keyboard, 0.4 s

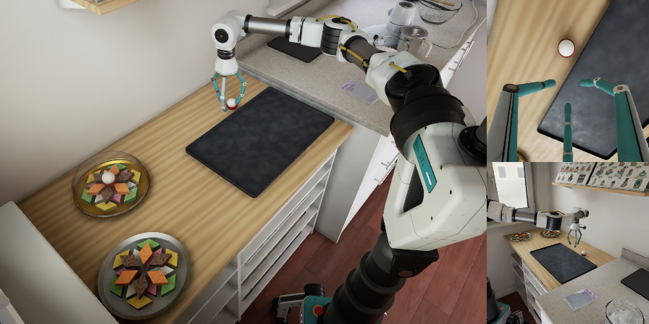R -60 824 1050, -1 100 -1, 75 0 -66, 60, tips 0 -36 199, 31 18 200, -32 18 199. Base. Camera 915, 0 74 67, 100 0 0

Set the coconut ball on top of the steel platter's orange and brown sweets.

> d7 f24 w56
